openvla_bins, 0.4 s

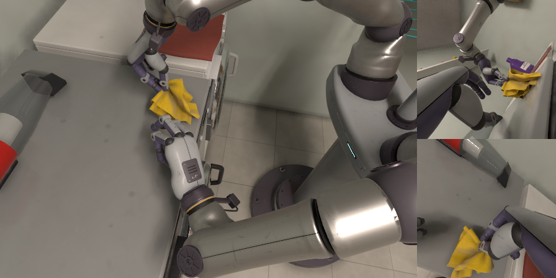R -115 -129 677, 30 61 73, -91 -3 40, 0, tips 18 42 137, 23 57 138, 5 54 136, -11 28 70. L -103 1 606, -65 -31 70, -4 93 37, 40, tips 17 -23 137, 25 -80 138, 5 -80 138, -11 -31 88. Camera 574, 5 -56 -83

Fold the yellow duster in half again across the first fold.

131 126 122 128 121 124 0 128 128 128 128 128 128 128 128 128 128 128 128 128 128 128 128 128 128 98 128 128 128 128 128 128 128 128 128 128 128 128
